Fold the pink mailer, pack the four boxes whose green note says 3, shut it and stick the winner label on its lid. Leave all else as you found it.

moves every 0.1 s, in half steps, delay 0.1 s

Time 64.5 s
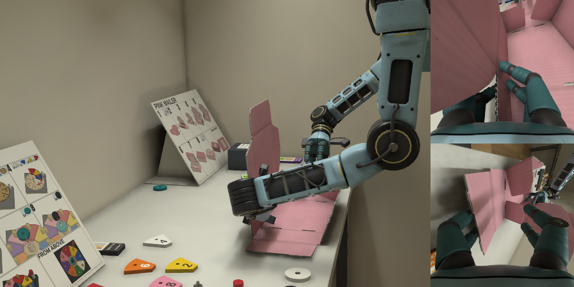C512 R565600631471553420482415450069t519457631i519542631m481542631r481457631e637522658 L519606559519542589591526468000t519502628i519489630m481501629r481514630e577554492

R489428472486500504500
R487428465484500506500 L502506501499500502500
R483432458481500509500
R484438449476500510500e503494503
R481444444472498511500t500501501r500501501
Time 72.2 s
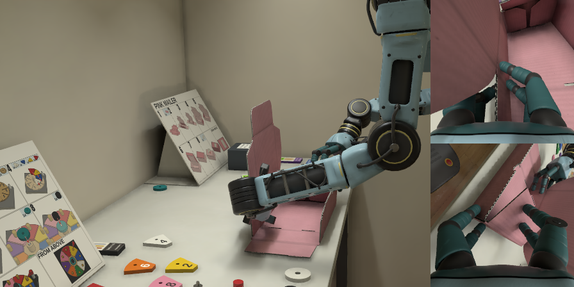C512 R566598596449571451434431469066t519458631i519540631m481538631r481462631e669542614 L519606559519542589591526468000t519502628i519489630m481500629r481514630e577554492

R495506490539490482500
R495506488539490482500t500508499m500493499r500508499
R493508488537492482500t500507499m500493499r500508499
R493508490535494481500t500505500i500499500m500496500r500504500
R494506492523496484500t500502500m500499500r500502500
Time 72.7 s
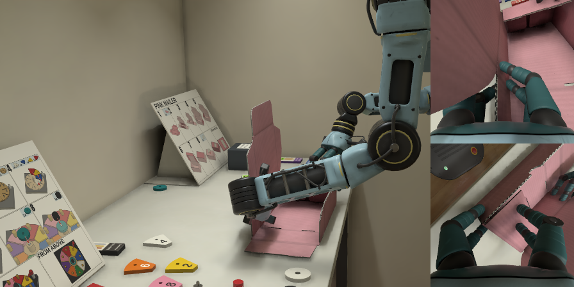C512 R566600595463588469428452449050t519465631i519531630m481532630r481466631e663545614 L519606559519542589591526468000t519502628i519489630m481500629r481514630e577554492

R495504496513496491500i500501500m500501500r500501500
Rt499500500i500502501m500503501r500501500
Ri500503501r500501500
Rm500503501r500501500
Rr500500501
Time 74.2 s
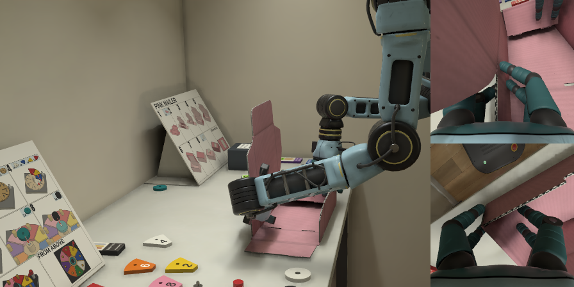C512 R567606596492599493429490431053t519464631i519533631m481535631r481466631e646551613 L519606559519542589591526468000t519502628i519489630m481500629r481514630e577554492

R490508514496458501500t500505500i500496500m500500501r500505500
R489506509493458502500t500502500i500499500m500500501r500502500
R487506509493460504500t500505499i500491498m500490499r500509498
R490506507493460504500m500489499e489496522
R491508508495466503500t500505499i500491498m500488498r500509498 Lt499491496i501524486m501520486r501477488
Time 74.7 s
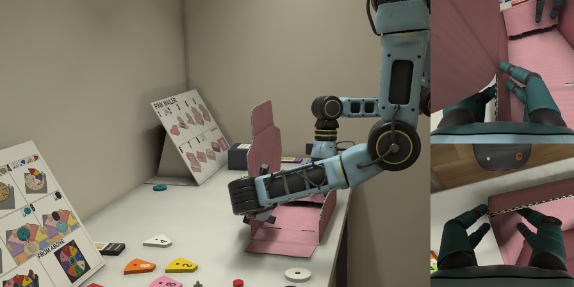C512 R564607598493599487454485413042t519471631i519528630m481533631r481472631e644550620 L519606559519542589591526468000t519502628i519489630m481500629r481514630e577554492

R496508507504474501500t500505500i500492499m500490499r500506499 Lt500499499i500504498m500504498r500496498
R500506508510486501500t500505500i500492499m500492499r500505500 Lt500502500i500498500m500498500r500502500
R502504507514494502500m500494499r500504500 Lt500504500i500497500m500496500r500503500
R504502507513498506500t500505499i500491499m500492499r500507499 L501502496t500510501i500493500m500488500r500508500
R505502506510500507500t500505499i500489498m500491498r500508498 L497492482t500519502i500486500m500479501r500515501
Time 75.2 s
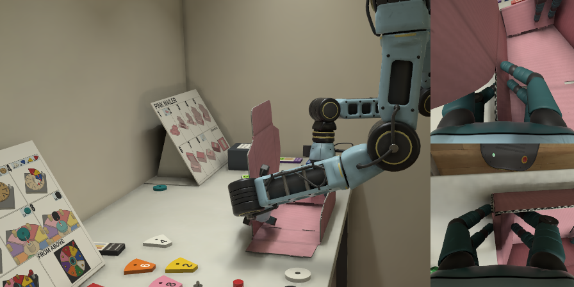C512 R564608599493599490467489406029t519477630i519522630m481523630r481478630e642550623 L519607559519543589591526468004t519506629i519486631m481497629r481517630e577554492

R507500506510500509500t500506499i500489498m500490498r500510498 L493480458t500515501i500491500m500483501
R507500504510500509500t500507499i500489497m500491498r500511497 L488466426t500509501i500497500m500489501r500504500
R507498506510500509500t500507499i500489497m500491498r500512497 L484454404499502502500r500496500e507496456
R505498504508500509500t500508498i500488496m500490497r500513496 L487450396496502507500r500494500
R503498503507500506500i500486495m500489496r500514495 L495452411492504514500
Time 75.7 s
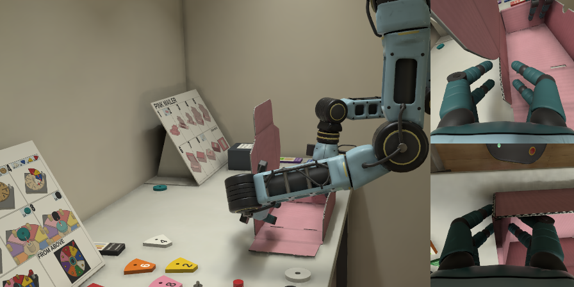C512 R564608601487599497467493406020t519482630i519517630m481517629r481483630e645549623 L516601546518543588591527468029t519522631i519477631m481478630r481526631e578554486

R503500503t500508497i500485495m500488496r500515494 L506460443487508523500
Rt500509497i500484494m500487495r500516494 L517468472480510532500
Ri500483494m500486495r500517493 L524474490477512535500
Rt500510496i500482493m500485494r500518492 L526476495477512537500t500499500i500502500m500501500r500498500
Rt500511496i500481492m500484493r500519491 L528476498477512537500t500494498i500510497m500509497r500490497
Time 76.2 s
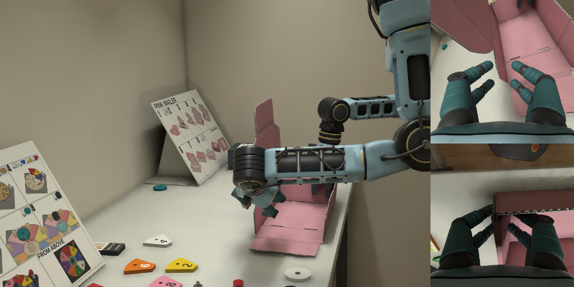C512 R565608601485599499467495406018t519482630i519516630m481516629r481483630e646549623 L518593536513558580582540458029t519522631i519478631m481478631r481523631e585553478

Rt500512495i500480491m500483492r500520490 L528478498476510539500t500499500i500502500m500502500r500497500
Rt500513495i500479491m500482492r500522490 L527478500476510539500t500493498i500511497m500511497r500489497
Ri500478490m500481492r500523489 L529480502477510537500t500498501i500501501m500501501r500499501
Rt500514494i500477489m500480491r500524488 L532480511474508532500t500501501i500499501m500498501r500501501e542486491
Rt500515494i500476488m500479490 L534482527475502522500t500495499i500508498m500507498r500492497e535492508
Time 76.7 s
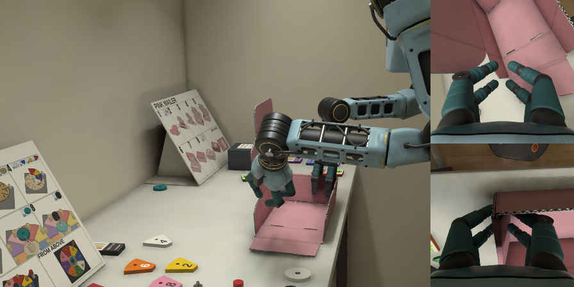C512 R565608601485599499467494406017t519483629i519516629m481516629r481484630e646549624 L524589536499574567564552444015t519517630i519486630m481485629r481515630e595550473

Ri500475488m500478490r500526487 L532488553476492503500t499500500i500500501m500499500r500499500e520504533
Rt500515494m500479490r500526486 L531494574479482488500t500493498i500509497m500509497r500490497e500514556
L525500584482474476500t500500501i500497501m500498502r500503502
Rt500515493i500479489m500478488r500525485 L522502588484472470500t500495499i500508497m500507498r500493498
Rt500516493i500478488r500526484 L520502587485472466500t500501501i500497502m500497502r500503502
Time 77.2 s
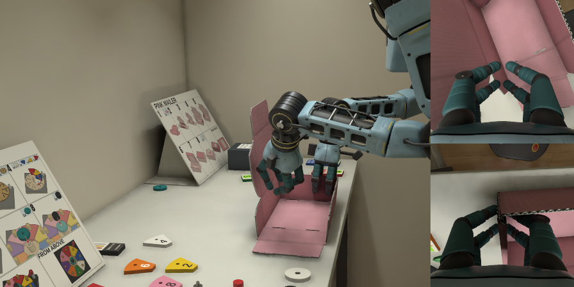C512 R565608601485599500467495406004t519488628i519508627m481510627r481490628e646548623 L530588549496585553572540442008t519513630i519489629m481488629r481510629e599550480

Ri500477487m500476487r500527484 L522500588487472467500t500498501i500500502m500500502r500499502
Rt500517492i500475485m500475485r500527482 L522500590487472467500i500499502m500500502r500500502
Ri500474484m500474484r500528481 L523502592487472467500t500497501i500502501r500497501e465504577
L525504599487472467500t500496501i500503501m500504501r500496501e448504558
L530508605489474472500t500495500i500504500r500496500e436504542
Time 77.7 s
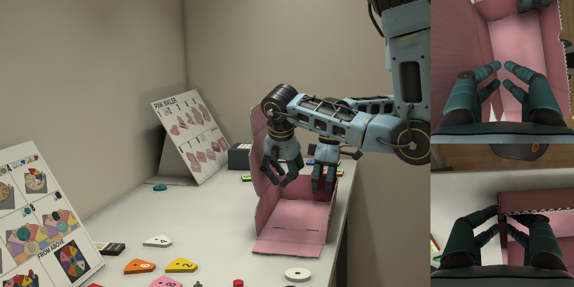C512 R565608601485599500468495406003t519489628i519508627m481510628r481491628e646548623 L535588569508589544589513457003t519510631i519491631m481490631r481508631e593553499

L535512610492482479500t500494500i500504500m500504500r500496500e439500538
L538514613496488486500t500496498i500505498m500505498r500494498e439496536
L540514614t500489495i500516492m500516492r500483492e436494533
L535514600t500481489i500528482m500529482r500471481e438492528
L527514570t500476484i500536473m500536473r500464472e453492520
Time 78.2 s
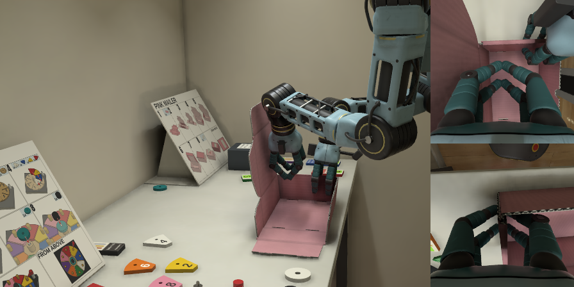C512 R565609601485599500467495406003t519489628i519508627m481510628r481491628e646548623 L542591594515591540594499467000t519505631i519494631m481493631r481504631e579553509

L515510540e471494512
L508504517t500477485e488498505
Le496500501
hold
hold
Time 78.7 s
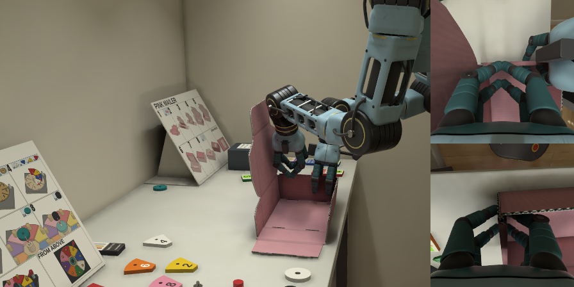C512 R565609602485599500467495406003t519489628i519508627m481510628r481491628e646549623 L545593602515590540594499467000t519504630i519495630m481494631r481503631e573552512

hold
hold
L501500496
R501498496
hold
hold
R501498498
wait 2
L501506498500498500500
Ri500475485 L499512498500494500500
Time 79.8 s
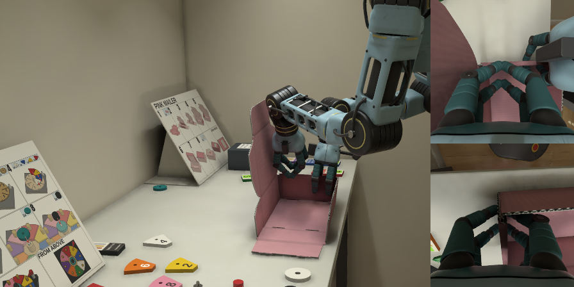C512 R565608601485599500467495406003t519489628i519508627m481510628r481491628e646549623 L545593601515590541594499467000t519504630i519495630m481494631r481503631e573552512

L499518498500492500500
L499522496
L501522498500496500500
L501522498
Rr500529480 L501522498
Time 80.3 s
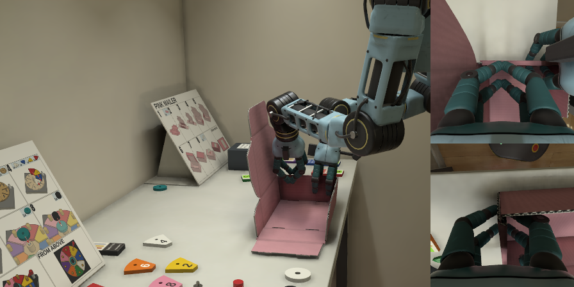C512 R565609601486599500467495406003t519489628i519508627m481510628r481490628e646549623 L545597601513590542596499471000t519504630i519495630m481494631r481503631e573552511

L501528498i500534474
hold
L501526498
Rt500515494i500476486m500475485r500528482
Rt500511495i500482490m500481489r500521487 Li500534475
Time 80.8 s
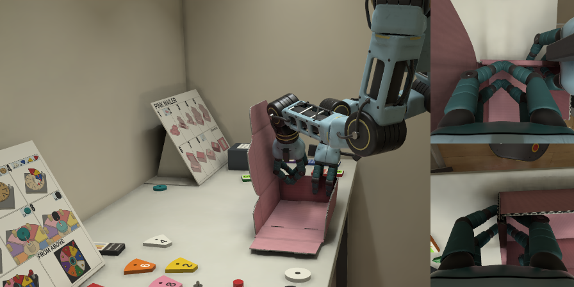C512 R565609601485599500467495406003t519489628i519509628m481510628r481490628e646549623 L545597601514589544596500471000t519504630i519495630m481494631r481503631e574552511

Rt500504498i500493497m500493497r500508496
Rt500500499i500501500m500501500r500499500
Rt500498500i500503500m500503500r500498500
Rt500496500i500504500m500505500r500497500
Rt500492501i500510501m500509501r500492500
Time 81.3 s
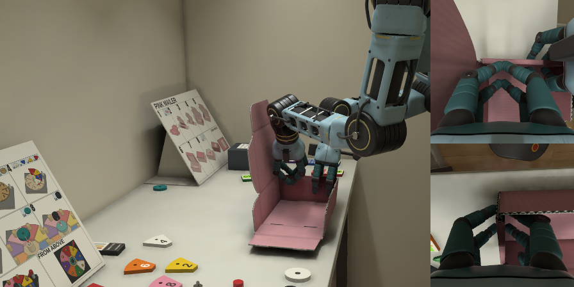C512 R565608601485599500467495406009t519486628i519511628m481512628r481487629e646549623 L545598601514589544596500471000t519504630i519495630m481494631r481503631e574552511

Rt500490502i500510502m500509502r500489501
Rt500493502i500509502m500508502r500492502
hold
Ri500503501m500503501r500498501 L502520501
Ri500502501m500502501 L502514501
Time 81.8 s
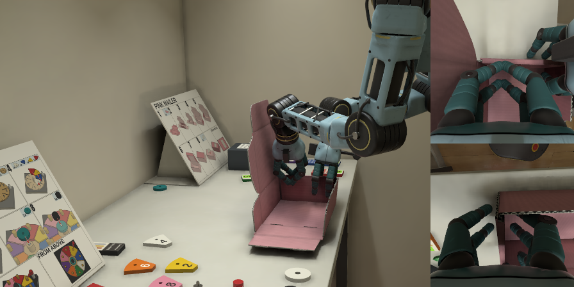C512 R565608601485599500467495406030t519476631i519522630m481522630r481477631e646548623 L545598601514589544596500471000t519504630i519495630m481494631r481503631e574552511

L502500499
L502486499
L502476501
L502470501
L502478499
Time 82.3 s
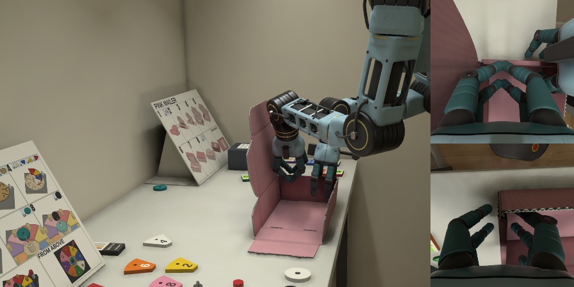C512 R565608602485599500467495406031t519476631i519524631m481524631r481476631e646549623 L545595601514590542596499471000t519504630i519495630m481494631r481503631e574552511

L503488497
hold
hold
hold
L494496477
L487490452
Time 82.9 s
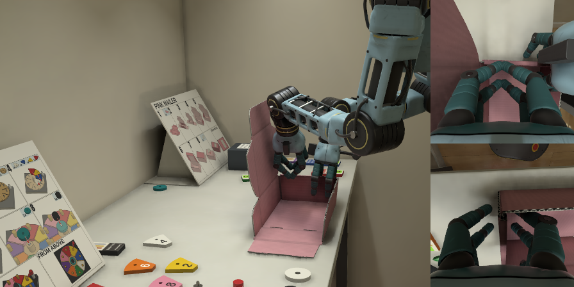C512 R565608601485599500467495406031t519476631i519524631m481524631r481476631e646548623 L545593601513590541596499471000t519504630i519495630m481494631r481503631e574552512

L478484419501502502500
R501496496 L470482395501506502500m500535474r500466473
R501478498 L464482381502512507500t500484491i500526483m500527483r500474482
R501452498 L462484381504516514500t500497498i500508495m500509494r500493494
R498420499500502500500 L468488389508522523500t500508501i500493500m500494500r500508500
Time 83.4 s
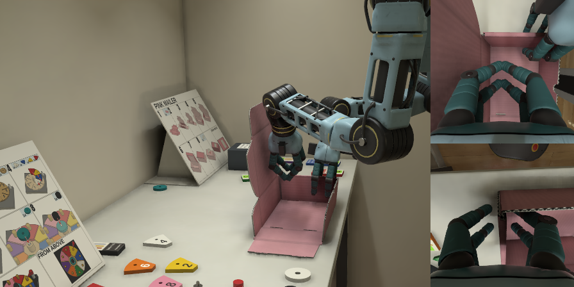C512 R565607601485599500467495406031t519476631i519524631m481524631r481476631e647548624 L540590585513590542595501469000t519504630i519495630m481494631r481503631e574554498

R499400498500506500500 L477490400511526528500t500508501i500493501m500493500r500509500
R502412494498518499500 L481492407511528532500t500510501i500490501m500491501r500511501
R507440490498530499500 L484494412511530532500m500493501
R508470486496538499500 L484496412513530533500t500506500i500492500m500493500r500507500
R509490482496544499500e507514456 L485496414513530533500t500505500i500494500m500494500r500506500
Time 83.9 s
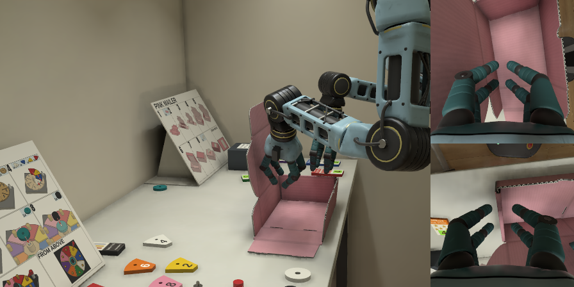C512 R565590601485599500459494409031t519476631i519524631m481524631r481476631e645549624 L534588563503588547585523453014t519516631i519486631m481485631r481515631e576552475

R508498481494546498500 L483496414513530533500t500505500i500494500m500494500r500506500
R509502482494546498500 L483496414513528533500t500505500i500494500m500494500r500506500
R509500484496546499500 L482500413520526525500t500504500
R508502486496546499500 L480506417523522513500
R508500486496546501500 L476510433527514493500
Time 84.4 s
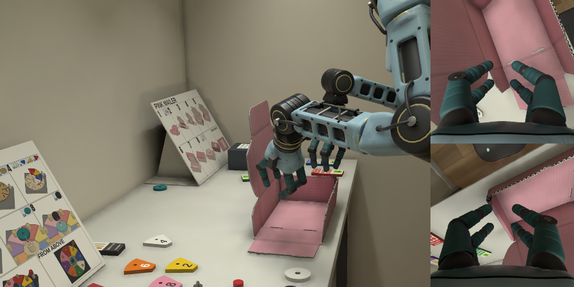C512 R566589597486599501431491428031t519476631i519524631m481524631r481476631e647551615 L530587544494582557565547440030t519523631i519477631m481477631r481523631e579540452

R506500485496546501500 L473512448527506479500t500502500i500498500m500498500r500502500
R506500485496546501500 L474514461528500469500
R506502485496546499500 L477514466527496464500t500504500i500496500m500496500r500504500
R509502484496546499500 L479514471526496462500t500503500
R509502484494546498500 L481514474526496462500
